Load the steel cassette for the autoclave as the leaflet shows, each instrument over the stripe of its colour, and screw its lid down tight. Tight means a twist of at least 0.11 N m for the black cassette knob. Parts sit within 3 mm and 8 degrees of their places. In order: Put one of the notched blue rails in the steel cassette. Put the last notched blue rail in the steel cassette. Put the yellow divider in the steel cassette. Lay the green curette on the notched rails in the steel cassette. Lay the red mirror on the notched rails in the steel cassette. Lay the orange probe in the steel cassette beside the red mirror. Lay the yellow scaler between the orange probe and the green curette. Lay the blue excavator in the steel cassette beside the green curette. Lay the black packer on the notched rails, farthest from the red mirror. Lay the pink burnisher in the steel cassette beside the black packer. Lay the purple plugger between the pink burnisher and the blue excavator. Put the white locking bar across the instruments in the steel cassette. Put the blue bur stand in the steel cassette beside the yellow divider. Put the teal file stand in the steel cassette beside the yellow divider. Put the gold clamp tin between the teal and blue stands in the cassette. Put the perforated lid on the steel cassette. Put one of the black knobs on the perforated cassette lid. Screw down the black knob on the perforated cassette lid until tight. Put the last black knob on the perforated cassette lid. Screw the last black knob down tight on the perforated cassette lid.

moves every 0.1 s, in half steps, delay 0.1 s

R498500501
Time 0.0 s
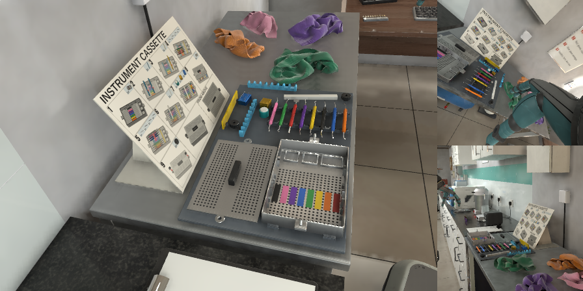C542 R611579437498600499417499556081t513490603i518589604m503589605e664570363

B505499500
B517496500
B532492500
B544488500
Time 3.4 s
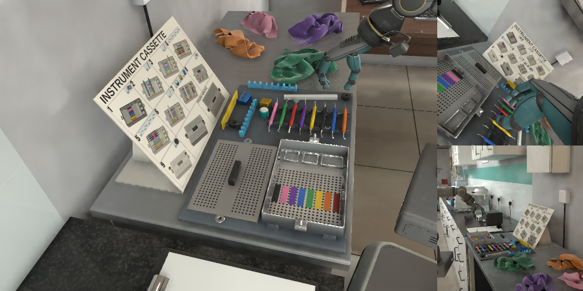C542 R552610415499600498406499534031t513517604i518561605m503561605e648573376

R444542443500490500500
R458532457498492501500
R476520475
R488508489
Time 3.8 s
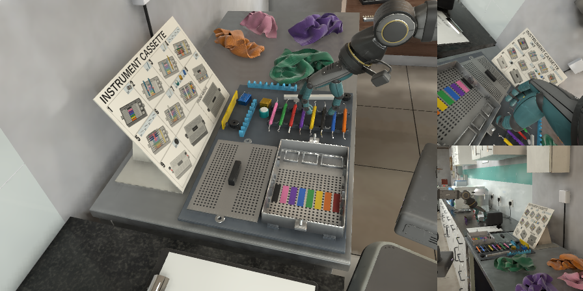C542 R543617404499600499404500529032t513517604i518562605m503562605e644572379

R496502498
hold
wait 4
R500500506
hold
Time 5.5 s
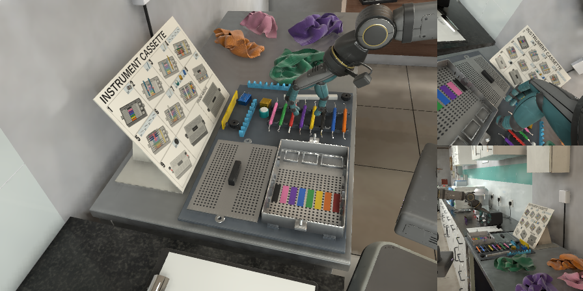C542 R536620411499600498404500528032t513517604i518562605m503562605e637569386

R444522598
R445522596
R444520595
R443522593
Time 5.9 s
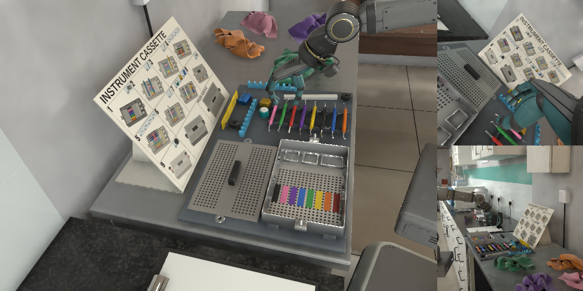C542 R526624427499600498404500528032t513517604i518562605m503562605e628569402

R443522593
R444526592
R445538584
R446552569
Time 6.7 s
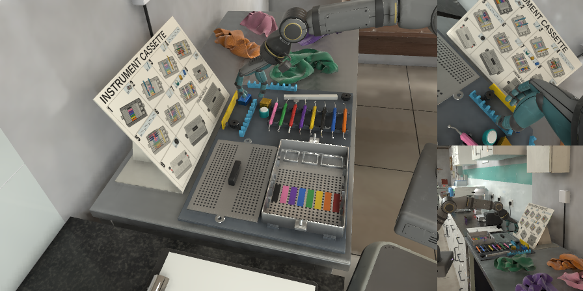C542 R509636453500600498404501528032t513517604i518562605m503562605e609582425

hold
hold
R500498500
hold
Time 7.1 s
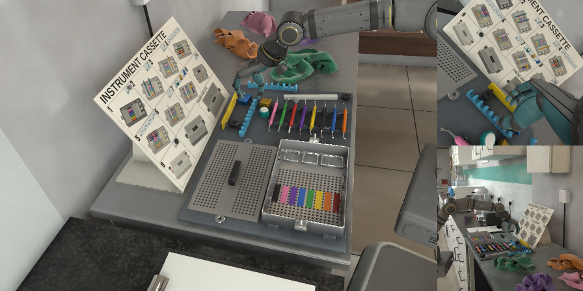C542 R507637454499600498404500528032t513517604i518562605m503562605e608583427

R498504501t500502500i500498500m500499500
R496516501500502500500t501511498i500492499m500496499
R493534504498504501500t500503500i500498500m500499500
R490550506498506501500t501512497i500492498m500495499
R489562509t499496501i500502500m500500501
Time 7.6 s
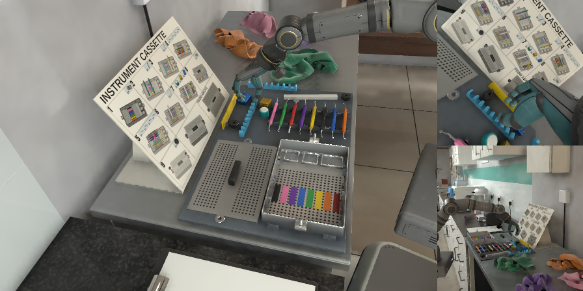C542 R506641454499600498404500530023t513523604i518557605m503560605e607584427

R492566506501504502500
R495562504
R498550501
R501534502
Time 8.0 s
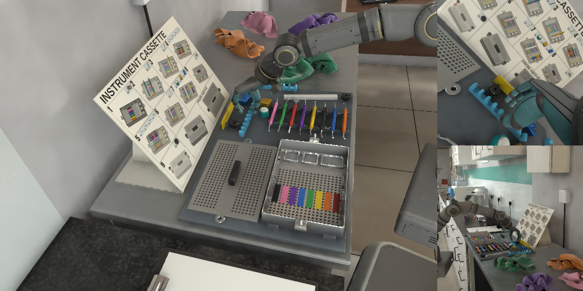C542 R505651455499600498405499532026t512520604i518558605m503559606e604586428

hold
hold
hold
hold
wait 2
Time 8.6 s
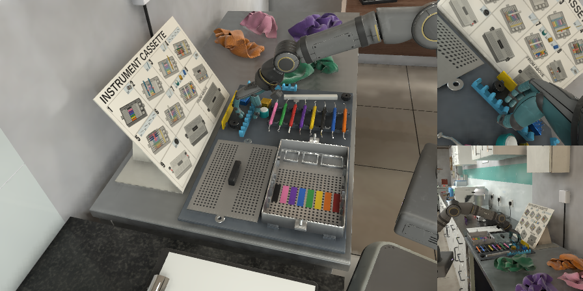C542 R505655455498600498405499532027t512520604i518558605m503559606e604587428

R500498500
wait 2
R500500500
R500502500
R500504500
R501506502
R501506502
R501506502
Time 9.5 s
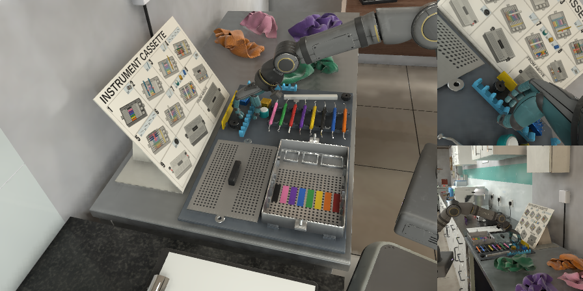C542 R505655455498600498405499532027t512520604i518558605m503559606e604587428

R501506502
hold
R503504500
R503504500
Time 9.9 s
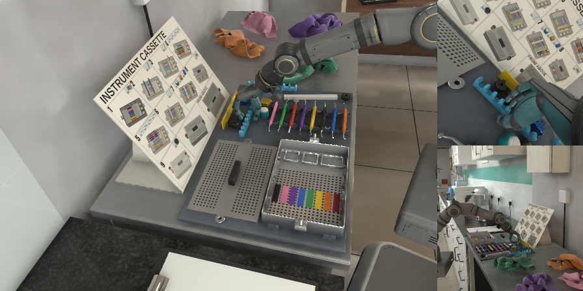C542 R505656455498600498405499532027t512520604i518558605m503559606e603587429

R503504500
R501506502m500500499
R500500500
hold
hold
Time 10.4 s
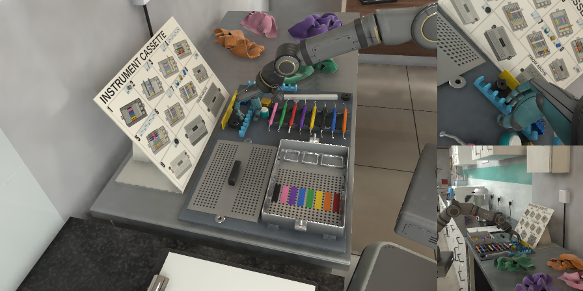C542 R505657455498600498405499532026t512520604i518558605m503559605e603587428

hold
Rt501500500
hold
R501498502
hold
R501496502t501504500i500497500m500496500
Rt500505500
Ri500496500m500496500
Rt499504500i500496500m500496500
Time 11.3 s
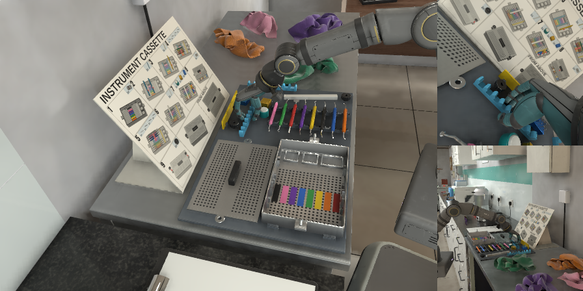C542 R505656455498600498405499532020t513523604i518556605m503556605e604587428

Rt500504500m500496500
Rt500504500i500496500m500496500
Rt500504500i500496500m500496500
Rt500504500i500496500m500496500
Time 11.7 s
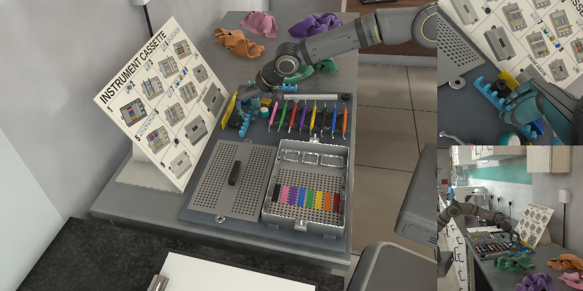C542 R505656455498600498405499532012t513527604i518552605m503552605e604587428

Rt500499500i500496500m500496500
Rt500503499i500499500m500500499
Rt501511497i500495498m500498499
R500500500t502518493i499492496m500497498
Rt502519493i499490496m500495498
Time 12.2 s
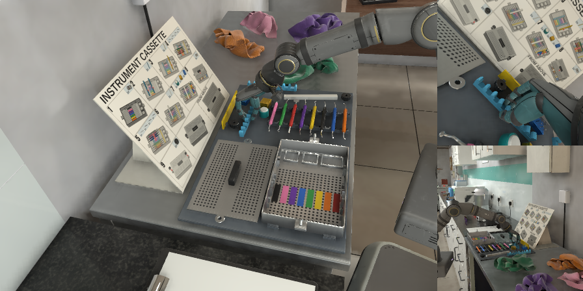C542 R505656455498600498405499532009t513528604i518550605m503550605e604587428

Ri499488496m500493498
Rm500493497
Ri500488495
Rm501494497
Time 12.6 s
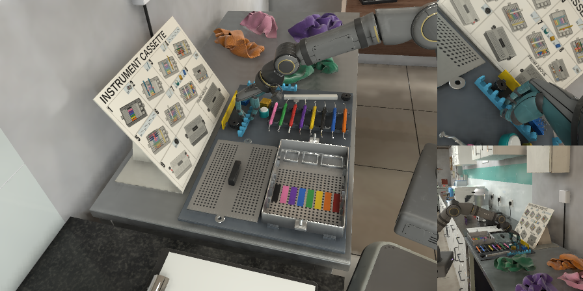C542 R505656455498600498405499532007t513530604i517550605m503550605e604587428

hold
R501498502
R500486500
R500468500
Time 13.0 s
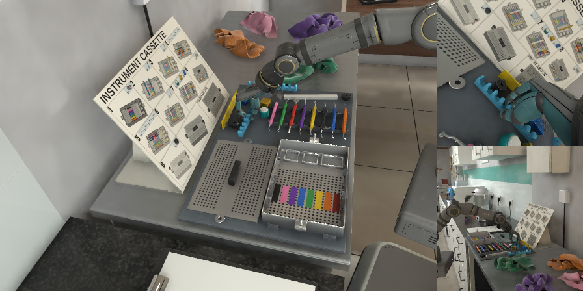C542 R505656455498600498405499532007t513530604i518549605m504550605e604587428

R505442496500496500500
R508424491499490498500
R516418479499484498500
R521426466499476498500
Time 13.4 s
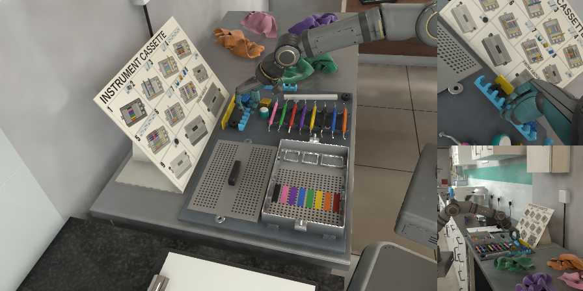C542 R506648454498600498405499530007t513530604i518549605m504550605e606585428

R522448452500470500500
R523472441500464500500
R521490432500462500500
R521496429499460498500
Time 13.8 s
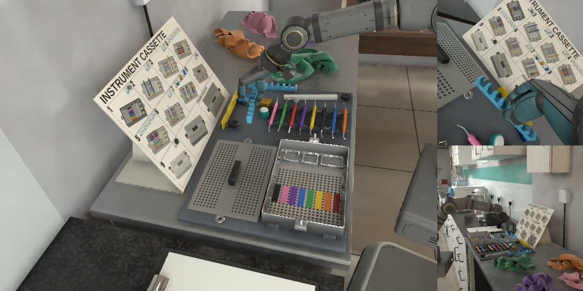C542 R509639447499600498401499514007t513530604i518549605m504550605e611581426

R521498429499460498500
R521496429499460498500
R521496429498460501500
R522496427498460501500
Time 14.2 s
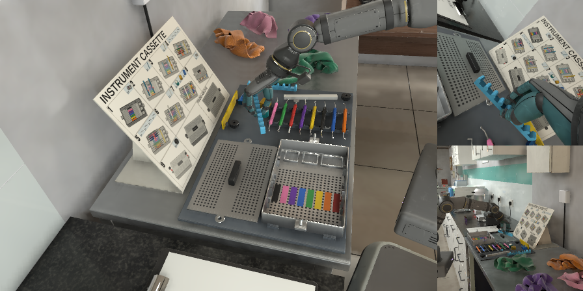C542 R513638435500600498400500491007t513530604i518549605m504550605e615579426

R522496427500460500500
R520496428499460498500
R520496428499460498500
R520498425499460498500e503506513
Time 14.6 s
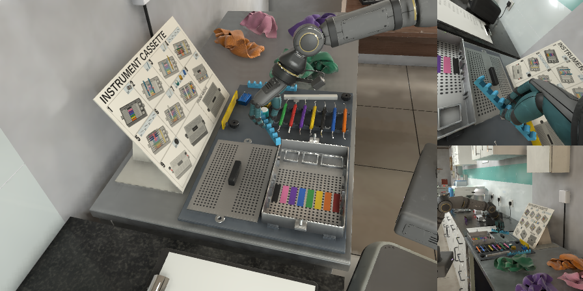C542 R516637422500600498405499468007t513530604i518549605m504550605e617579426

R520498425500460500500
R520496425500460500500
R520496428500460500500
R520494428499460498500
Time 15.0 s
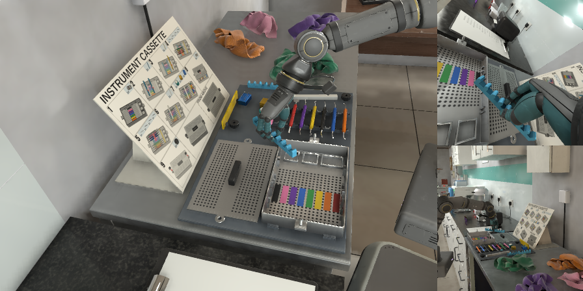C542 R519637409501600499416500446007t513530604i518549605m504550605e618579428

R518496429497460500500
R520496428497460500500
R520498428500460500500
R520496428500460500500
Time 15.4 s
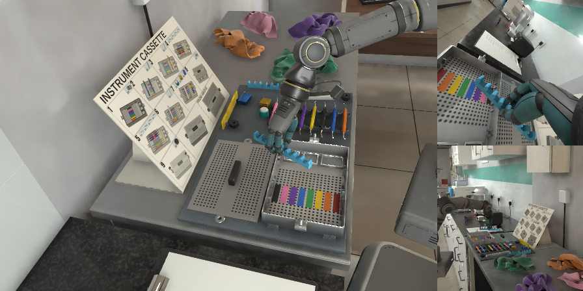C542 R523637396501600498431500428007t513530604i518549605m504550605e616581429

R520496425500460500500
R520498425499460498500
R522512424499460498500
R523530425500462500500
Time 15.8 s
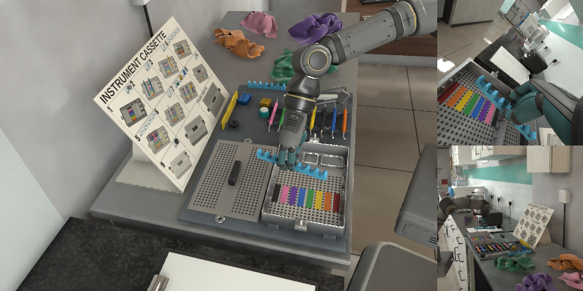C542 R526636383502600499449500414007t513530604i518549605m504550605e612582429

R522538437500466500500
R518534453498474501500
R512522471497484500500
hold
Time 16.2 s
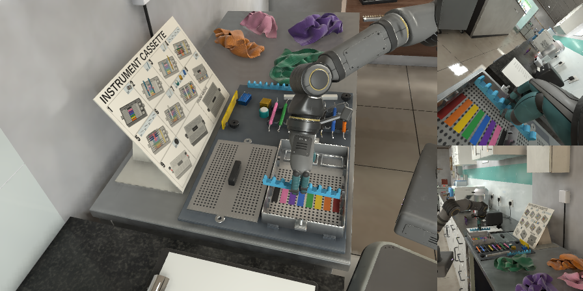C542 R529642372502600499468500405007t513530604i518549605m504550605e606585429

R503502497500498500500
R501500502
hold
hold
R501500502
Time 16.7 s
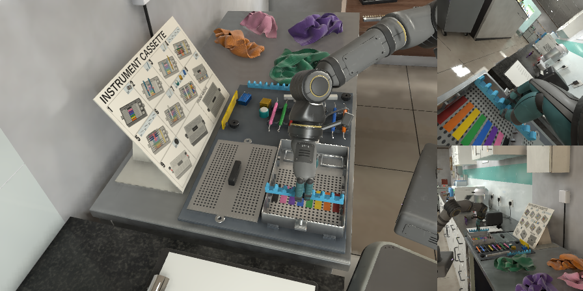C542 R530643370502600499471500404007t513530604i518549605m504550605e606586429

R503504500500498500500
R504508502
R506512500500496500500
R504512502
R504512502t500517494i499489496m500493497
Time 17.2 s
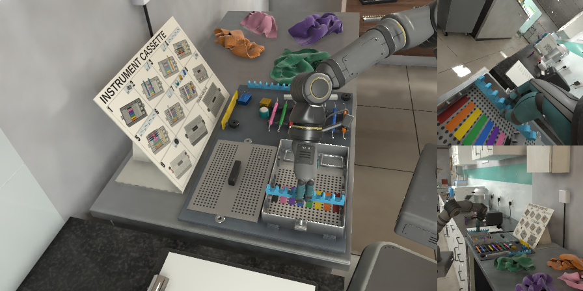C542 R531644370502600499472500404007t513530604i518549605m504550605e605586429

R503512500
R501512502
R501510502
R501510502
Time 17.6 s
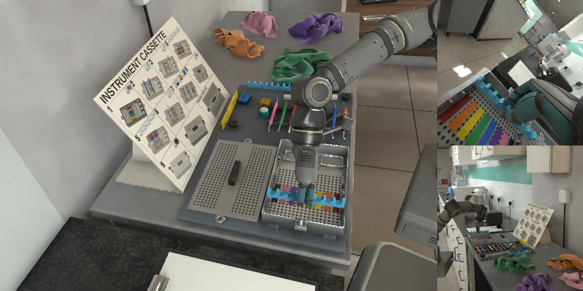C542 R531647370502600499473500404007t512530604i517549605m503550605e605587430

R500510503
R500512503
R501514502
R501514502
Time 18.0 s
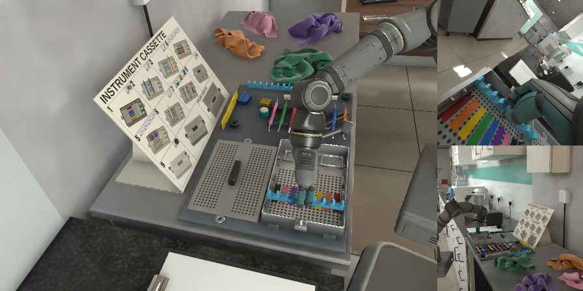C542 R531649370502600499473500404007t512530604i517549605m503550605e605587430

R501512502
R501512502
R500512500
R498512501
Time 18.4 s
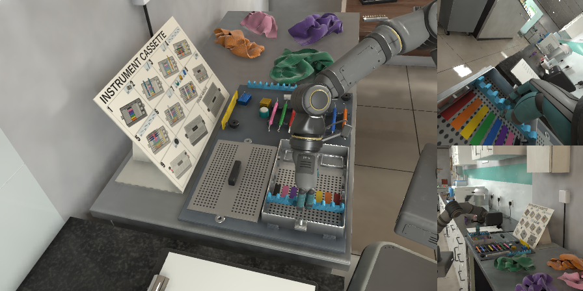C542 R531651370502600499473500404007t512530604i517549605m503550605e604588431

R498512501
R498512501
R500510503
R500508503
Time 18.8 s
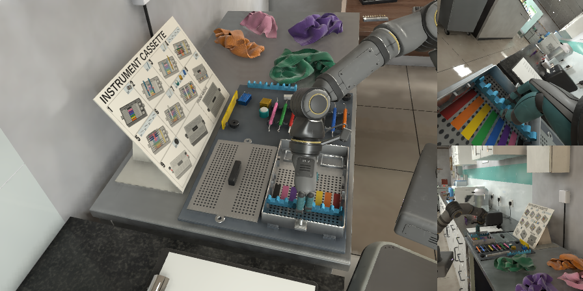C542 R531653370502600499473500404007t513530604i517549605m503550605e603589431

R500506503
R498506501
R498506501
R500498503
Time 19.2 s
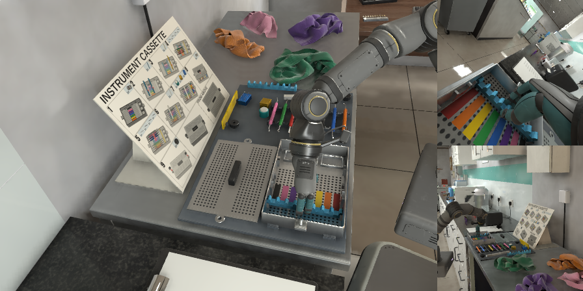C542 R531655370502600499473500404007t513530604i517549605m503549605e603589431

hold
hold
hold
hold
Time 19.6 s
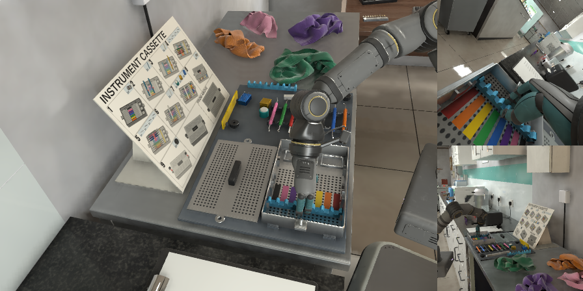C542 R531655370502600499473500404007t513530604i517549605m503550605e603589431

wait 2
R498500501
hold
R500502503
hold
R501502502
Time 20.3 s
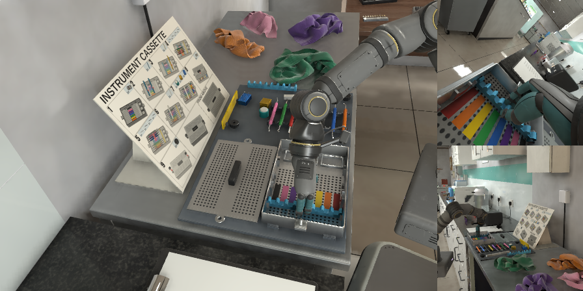C542 R531655370502600499473500404007t513530604i517549605m503550605e603589431

hold
R500502503
R500504503
hold
R500506503
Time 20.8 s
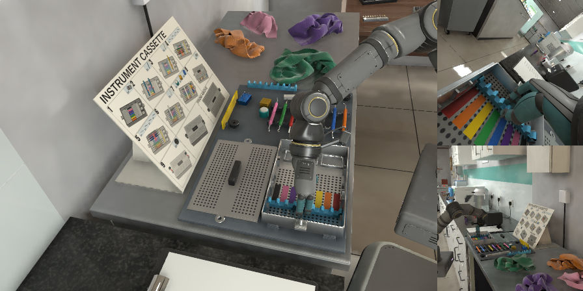C542 R531655370502600499473500404007t513530604i517549605m503549605e603589431

hold
hold
R498500501
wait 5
Rt501516494i500490496m500494497
Rt501507498i500495499m500497499
Rt500499500i500501500m500501500
hold
Rt500499500i500502500m500502500
R501500502t500498500i500502500m500502500
Rt500496500i500504500m500504500
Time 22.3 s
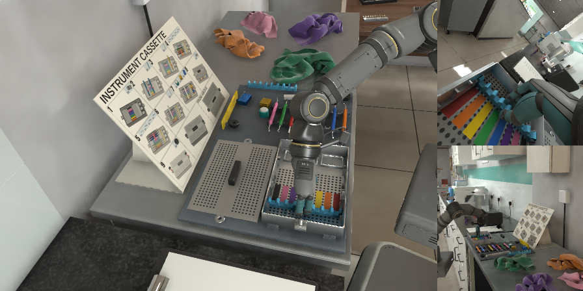C542 R531655370502600499473500404011t513528605i518551605m503551605e603589431

Rt500491500i500507500m500507500
Rt500493500
hold
hold
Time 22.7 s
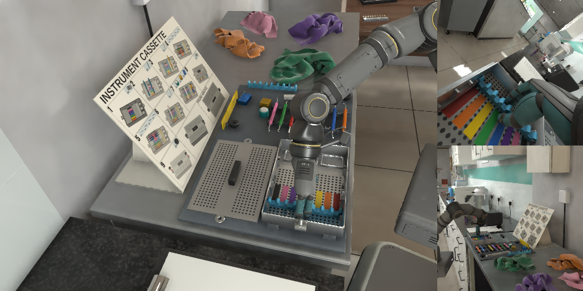C542 R531655370502600499473500404025t513520605i518558605m503558605e603589431

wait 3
R500482503
R500460503
R500434503
R502422506500502500500
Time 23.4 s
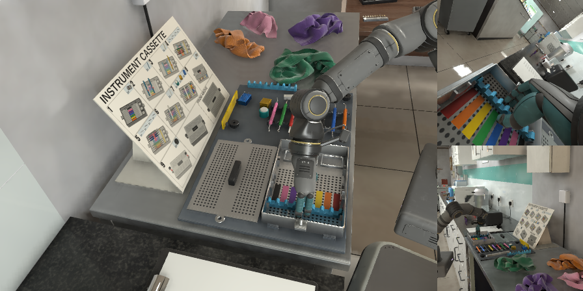C542 R531653370502600499473500404026t513520605i518559605m503559605e604588431

R501434517500514500500
R500456534500528500500
R498474544500540500500
R496482548500544500500
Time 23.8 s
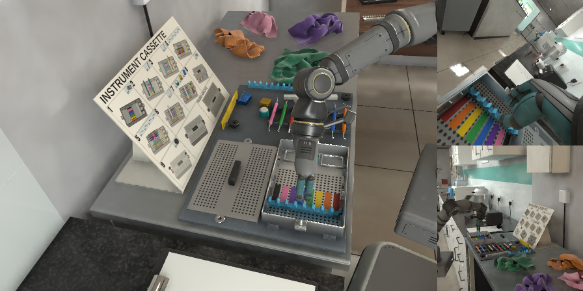C542 R531642372502600499466500406026t513520605i518559605m503559605e609584429

R496486548500546500500
R497486549500546500500
R497486549500546500500
R499486551500544500500
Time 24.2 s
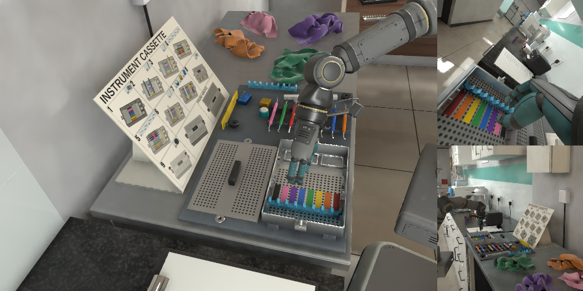C542 R530639381501600499443500418026t513520605i518559605m503559605e617579427

R499486551500544500500
R499486551500546500500
R499486551500546500500
R496486551500546500500
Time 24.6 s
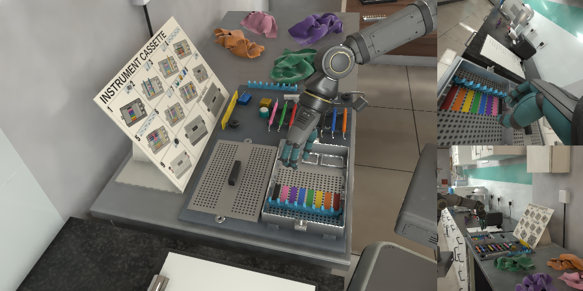C542 R530637389501600498423500436026t513520605i518559605m503559605e624574421

R497488552500544500500
R497490555500544500500
R497494558500544500500
R495498562500546500500
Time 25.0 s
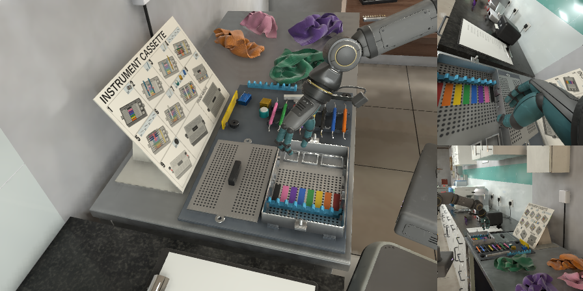C542 R530635398500600498409500459026t513520605i518559605m503559605e629571414

R496502564500546500500
R496502566500546500500
R497502568500546500500
R499502569500546500500
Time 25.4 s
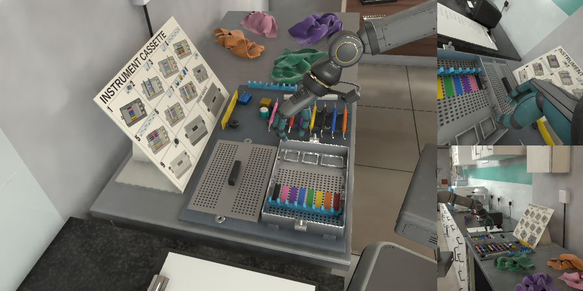C542 R529635408500600498401500485026t513520605i518559605m503559605e630570407

R499502569501546502500
R497502568500544500500
R496502569500544500500
R495502568502544499500
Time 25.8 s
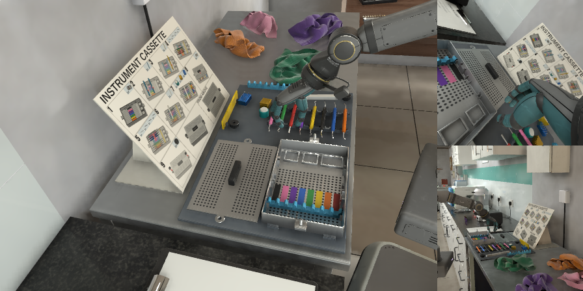C542 R529635420499600497401499512026t513520605i518559605m503559605e629569401

R495502568503546500500
R496502566501546502500
R496502566501546502500
R496502566500546500500
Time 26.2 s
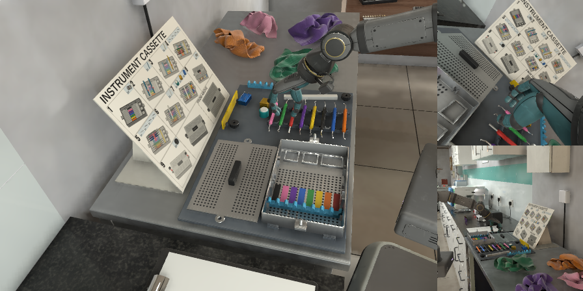C542 R528635431499600498407499537026t513520605i518559605m503559605e622571390

R499500567500546500500
R499500567500546500500
R497500568500544500500
R495500568502544499500
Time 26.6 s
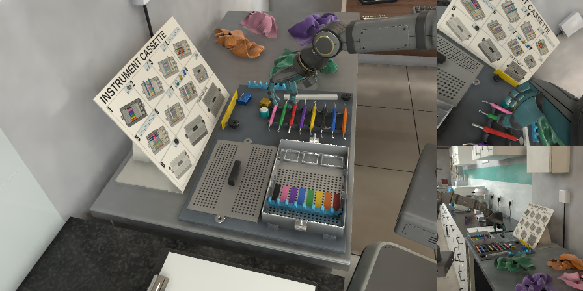C542 R528636442498600498421500561026t513520605i518559605m503559605e613575384

R495500568502546499500
R496500566503546500500
R496500566501546502500
R496500566501546502500
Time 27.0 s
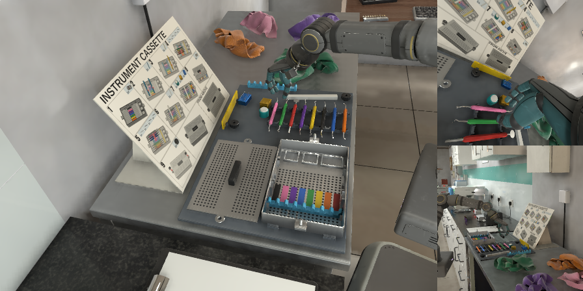C542 R527636453498600499440500580026t513520605i518559605m503559605e602581381

R496502566500546500500
R499506567500544500500
R499512569500544500500
R498516572500544500500
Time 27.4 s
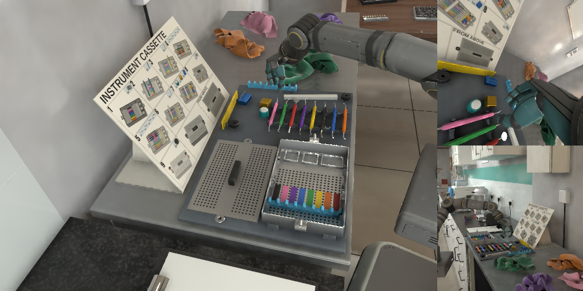C542 R527636464498600500463500593026t513520605i518559605m503559605e592589383

R497520574500546500500
R497522574501546502500
R496524572501546502500
R496522569501542502500
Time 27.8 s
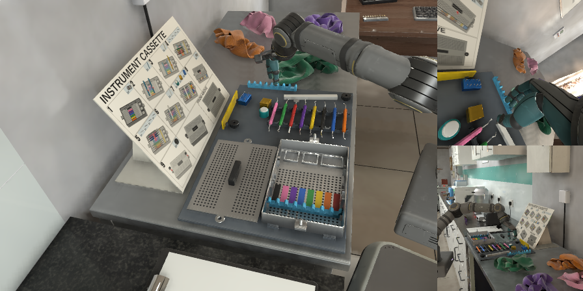C542 R526639476498600500489500599026t513520605i518559605m503559605e583598391

R497516549500530500500
hold
hold
R501500502
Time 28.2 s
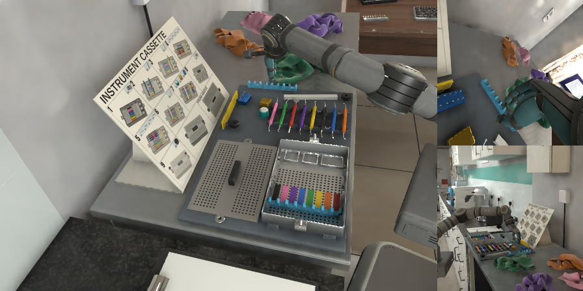C542 R526642485498600500509500600026t513520605i518559605m503559605e578605401

hold
hold
R499506524500514500500
R498514547500528500500
R499518554500532500500
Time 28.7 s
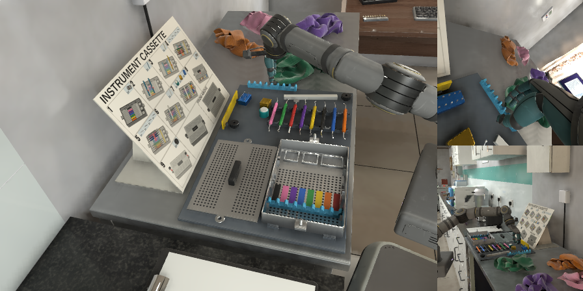C542 R526642486498600501511499599026t513520605i518559605m503559605e578606402

R501516544500528500500
R501510526
R500504513500508500500
hold
